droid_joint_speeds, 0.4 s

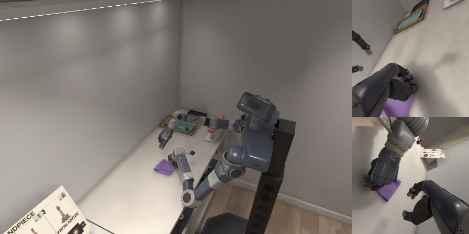R joints 19 71 -60 66 79 -71 -60, 616 -21 136, 34 0 -94, 0 100 0, 40, tips 15 19 124, 24 74 125, 6 74 125, -10 40 66, -21 39 60. L joints 29 45 -70 92 45 -68 -2, 500 9 14, 0 0 -100, -64 77 0, 2, tips 15 -41 123, 24 -58 125, 6 -57 124, -10 -41 60, -21 -40 54. Torso joints 523. Base. Camera -29 1184 1179, 36 -78 -51, -90 -43 2

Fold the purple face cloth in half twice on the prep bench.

[0.00, 0.00, 0.00, 0.00, 0.00, 0.00, 0.00, 0.59, 0.000, 0.000, 0.000, 0.000, 0.000, 0.000, 0.000, 0.000, 0.000, 0.000, 0.000, 0.000, 0.000, 0.000, 0.000, -0.01, 0.02, 0.01, 0.01, 0.01, -0.02, 0.01, 0.93, 0.000, 0.004, 0.001, 0.000, 0.000, 0.000, 0.000, 0.000, 0.000, -0.001, 0.003, 0.010, -0.001, 0.002, 0.004, 0.000, 0.000, 0.000, 0.000]
